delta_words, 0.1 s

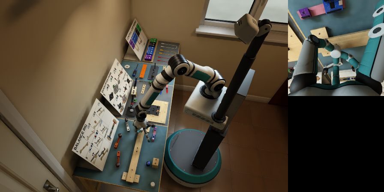R -10 1318 796, 0 100 0, -98 0 -21, 20, tips 0 -21 132, 112 -36 130, 11 14 132, -9 14 132, -111 -36 130. Base. Camera 1378, 1 76 65, 100 -1 0

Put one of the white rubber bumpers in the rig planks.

R left 2 down 4 away 2 close 15t500517487i501500499m491486488r508487489l499500499
